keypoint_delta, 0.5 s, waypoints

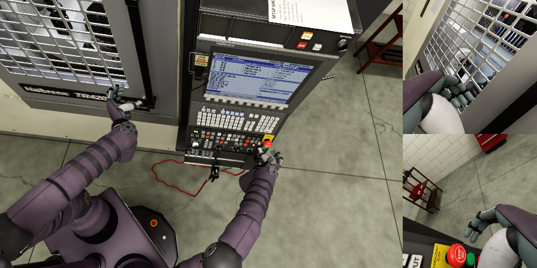R 392 992 381, 9 40 91, 89 39 -26, 73, tips 18 -10 139, 24 79 141, 7 76 141, -8 32 70, -22 31 62. L -187 798 515, 40 30 87, 91 0 -42, 75, tips 15 3 140, 21 -87 140, 4 -87 141, -12 -88 136, -27 -90 121. Camera 2081, 9 91 41, 100 -9 0

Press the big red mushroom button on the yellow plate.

R491479405494497503508503498t497505501i500511499m500513500r500500500l500500500 L499500498505499498497499502t500501500i500500500m500500500r500500500l500500500
